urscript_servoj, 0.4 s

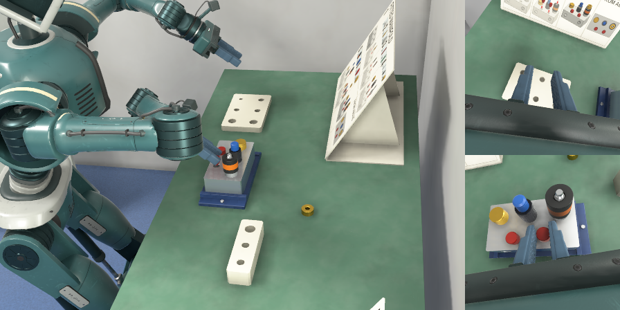R joints 95 18 -110 132 -137 99 124, 398 -58 950, 72 -9 -69, -13 -99 -1, 20. L joints 74 79 -73 136 -132 64 59, 469 274 1032, 76 -8 -64, -11 -99 0, 28. Torso joints 388. Base. Camera 460 -1263 1799, -1 82 -58, 100 -4 -8
servoj([1.6596, 0.3224, -1.9134, 2.3104, -2.3971, 1.7336, 2.1701]) # right
rq_move(210) # right
servoj([1.2990, 1.3727, -1.2666, 2.3651, -2.2993, 1.1092, 1.0287]) # left
rq_move(190) # left
set_torso([0.388])
set_base([0.000, 0.000, 0.0000])

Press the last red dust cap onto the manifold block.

servoj([1.6386, 0.3155, -1.9342, 2.2954, -2.4262, 1.7261, 2.1758]) # right
rq_move(233) # right
rq_move(191) # left
